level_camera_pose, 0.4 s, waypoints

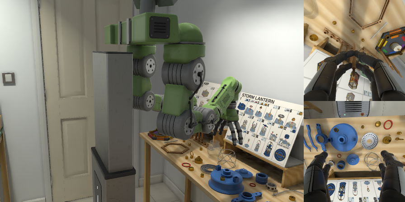R 373 416 1173, 0 100 0, -39 0 92, 126, tips 18 -74 147, 18 74 147, -18 74 147, -18 -74 147. L 263 431 1629, 13 97 22, -88 1 47, 0, tips 18 4 146, 18 -7 146, -18 -12 146, -18 11 146. Base. Camera 1431, 0 20 98, 100 -2 0
R593604543500600500461500592126t500500500i500500500m500500500r500500500 L566608657513597522412501547000t500500500i500500500m500500500r500500500 B500500500

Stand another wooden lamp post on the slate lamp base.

R593604544500600500461500592126 L536607683509597524405501532000t500490495i500515493m500516493r500484493
